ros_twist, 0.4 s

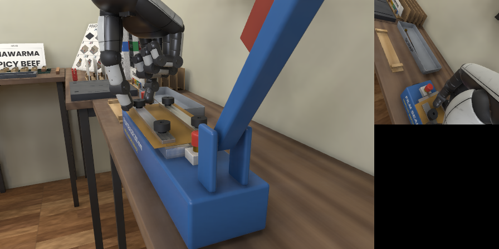R 519 -27 101, 0 -1 -100, 83 55 -1, 18, tips 21 39 176, 22 94 178, 9 62 105, -14 57 94, -30 56 84. Base. Camera 411 -507 205, 37 88 -31, 92 -39 0

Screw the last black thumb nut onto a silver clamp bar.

twist: {linear: {x: 0.002, y: 0.000, z: -0.001}, angular: {x: 0.01, y: 0.00, z: 1.40}}
gripper: {position: 0.017}
thumb: {thumb_x: 0.000, thumb_y: 0.000, thumb_z: 0.000}
index: {index_x: 0.000, index_y: 0.000, index_z: 0.000}
middle: {middle_x: 0.000, middle_y: 0.000, middle_z: 0.000}
ring: {ring_x: 0.000, ring_y: 0.000, ring_z: 0.000}
little: {little_x: 0.000, little_y: 0.000, little_z: 0.000}
cmd_vel: {linear: {x: 0.000, y: 0.000}, angular: {z: 0.000}}
